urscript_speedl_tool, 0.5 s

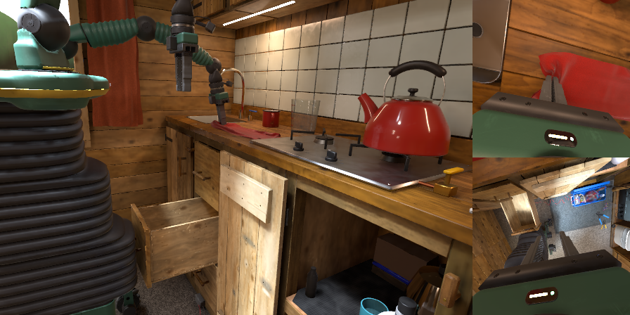R -156 14 872, 0 100 0, 51 0 -86, 40. L -56 181 1353, 18 98 6, 51 -4 -86, 3. Base. Camera 1117, 1 25 97, 100 -4 0

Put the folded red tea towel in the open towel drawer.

speedl(in_tool([0.000, 0.000, 0.000, 0.00, 0.00, 0.00]), a=5) # right
rq_move(161) # right
speedl(in_tool([0.019, 0.028, -0.098, 0.00, 0.00, 0.00]), a=5) # left
rq_move(247) # left
set_base([0.000, 0.000, 0.000])
